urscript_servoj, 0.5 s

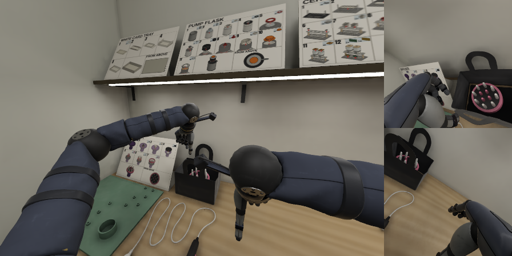R joints 114 7 -84 106 -102 98 -82, 435 76 235, 0 0 -100, 100 0 0, 96, tips 15 -12 123, 21 106 124, 4 106 125, -13 107 122, -28 104 102. L joints 124 48 -106 85 73 -94 80, 615 368 288, 6 -1 -100, -66 -75 -4, 27, tips 15 -18 124, 16 -76 125, 6 -44 74, -10 -40 66, -21 -39 60. Torso joints 578. Base. Head 32 14. Camera 130 49 540, 83 51 -25, 52 -85 0
servoj([1.9824, 0.1255, -1.4621, 1.8585, -1.7722, 1.7096, -1.4350]) # right
rq_move(0) # right
set_thumb([0.015, -0.012, 0.123]) # right
set_index([0.021, 0.106, 0.124]) # right
set_middle([0.004, 0.106, 0.125]) # right
set_ring([-0.013, 0.107, 0.122]) # right
set_little([-0.028, 0.104, 0.102]) # right
servoj([2.1690, 0.8465, -1.8488, 1.4795, 1.2665, -1.6332, 1.3899]) # left
rq_move(183) # left
set_thumb([0.015, -0.018, 0.124]) # left
set_index([0.016, -0.076, 0.125]) # left
set_middle([0.006, -0.044, 0.074]) # left
set_ring([-0.010, -0.040, 0.066]) # left
set_little([-0.021, -0.039, 0.060]) # left
set_torso([0.578])
set_base([0.000, 0.000, 0.0000])
set_head([0.5511, 0.2490])

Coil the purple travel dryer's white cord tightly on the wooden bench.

servoj([1.9838, 0.1252, -1.4613, 1.8576, -1.7713, 1.7107, -1.4359]) # right
servoj([2.2167, 1.1108, -1.8137, 1.7740, 1.3165, -1.5303, 1.1133]) # left
rq_move(186) # left
set_thumb([0.015, -0.019, 0.124]) # left
set_middle([0.006, -0.044, 0.075]) # left
set_base([0.000, 0.000, -0.0001])
